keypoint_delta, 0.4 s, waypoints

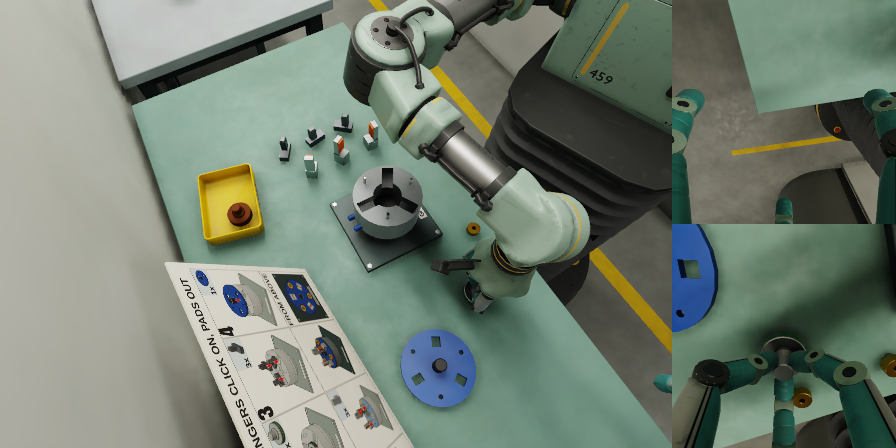R 204 649 187, 0 100 0, 48 0 88, 12, tips 0 -15 146, 12 7 146, -12 7 147. L 387 472 -29, 0 100 0, -73 0 69, 142, tips 0 82 147, 71 -41 147, -71 -41 147. Base. Camera 689, -6 90 43, 100 6 0

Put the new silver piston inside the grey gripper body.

R468442531502501513496501489t500515492i482489488m520489487 L500500500 B500500500
